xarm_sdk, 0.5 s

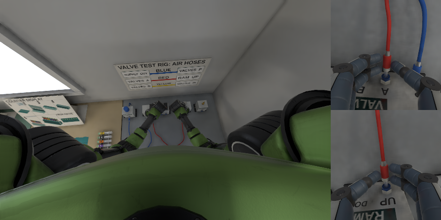R 379 -167 898, 2 4 -100, 0 100 4, 14, tips 0 -17 145, 12 14 146, -12 14 146. L 376 81 898, -1 -2 -100, 1 100 -3, 14, tips 0 17 145, 12 -15 146, -12 -14 146. Base. Head -5 69. Camera 89 -5 1819, 36 -3 -93, -8 -100 0
right.set_servo_cartesian([379.1, -166.6, 897.9, 177.9, 0.9, -179.8])
right.set_gripper_position(93)
right.move_thumb(0.0, -17.3, 144.8)
right.move_index(11.5, 13.5, 145.9)
right.move_middle(-11.5, 13.7, 146.1)
left.set_servo_cartesian([376.4, 81.5, 898.3, -178.6, -0.8, 179.4])
left.set_gripper_position(94)
left.move_thumb(0.0, 16.7, 144.6)
left.move_index(11.5, -14.8, 146.0)
left.move_middle(-11.5, -13.8, 146.0)
base.move(0.0, 0.0, 0.0)
head.move(-4.6, 68.8)

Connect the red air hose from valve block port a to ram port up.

right.set_servo_cartesian([371.8, -167.2, 894.5, 177.8, 0.4, -179.3])
right.set_gripper_position(86)
right.move_thumb(0.0, -14.8, 145.9)
right.move_index(11.5, 12.7, 146.9)
right.move_middle(-11.5, 11.8, 147.1)
left.set_servo_cartesian([369.3, 80.8, 895.0, -178.5, -0.3, 180.4])
left.set_gripper_position(93)
left.move_thumb(0.0, 15.4, 145.6)
left.move_index(11.5, -13.4, 147.0)
left.move_middle(-11.5, -13.1, 147.0)
base.move(0.1, 0.0, 0.0)
